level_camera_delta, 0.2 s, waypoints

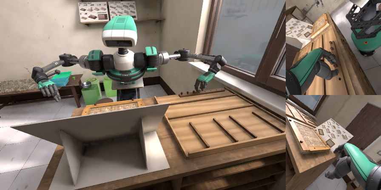R -507 363 632, 36 88 -32, 65 -48 -58, 50, tips 15 2 124, 15 91 125, 6 44 74, -9 40 66, -21 40 59. L 389 432 810, 0 100 0, 94 0 33, 24, tips 15 -27 124, 23 -66 126, 6 -66 125, -10 -40 66, -21 -39 59. Base. Camera 476, -2 49 87, 100 4 0

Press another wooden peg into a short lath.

R500500500500500500499t500500500i500500500m500500500r500500500l500500500 L500501500500500500498t500497500i500503500m500502500r500500499l500500500 B500500500
